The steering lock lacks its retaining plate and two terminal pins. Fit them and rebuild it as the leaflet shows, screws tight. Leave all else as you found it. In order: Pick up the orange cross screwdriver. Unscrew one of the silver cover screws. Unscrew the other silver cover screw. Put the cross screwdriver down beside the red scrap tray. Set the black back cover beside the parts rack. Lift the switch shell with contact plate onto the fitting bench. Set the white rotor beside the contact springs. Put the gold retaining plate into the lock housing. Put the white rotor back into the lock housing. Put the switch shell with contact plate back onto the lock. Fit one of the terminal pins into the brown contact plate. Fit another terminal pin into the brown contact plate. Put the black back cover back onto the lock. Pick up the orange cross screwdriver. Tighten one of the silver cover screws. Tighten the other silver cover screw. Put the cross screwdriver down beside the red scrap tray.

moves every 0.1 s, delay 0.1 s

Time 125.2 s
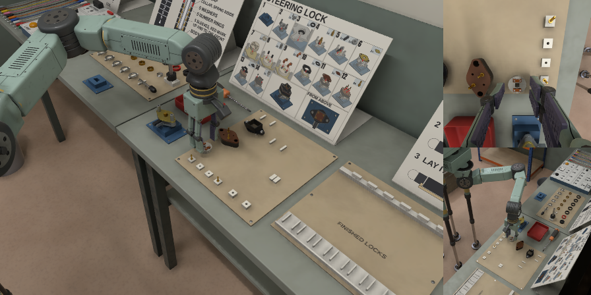C543 R492660433500600500425500434045e408603464

hold
R500502500
R500506500
R499509500500500501500
R500509500
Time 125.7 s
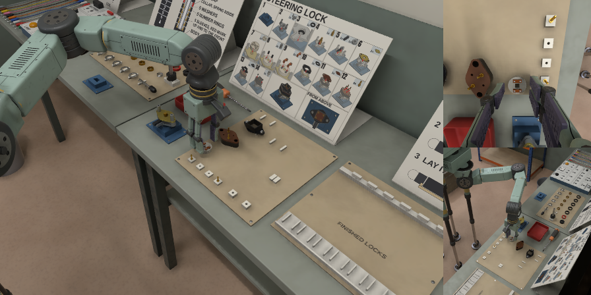C543 R492661433500600500425500434045e408604464

R500506500
R500503500
hold
R500501500
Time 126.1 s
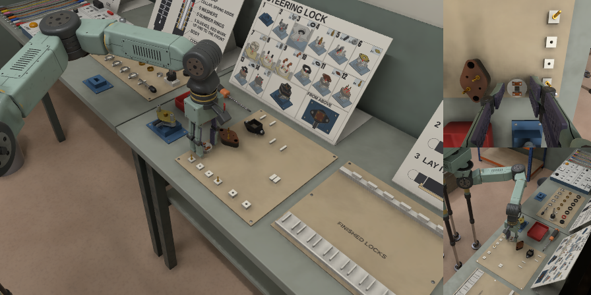C543 R492664433499600500425500434045e408605464

R500501500500500500480
hold
hold
hold
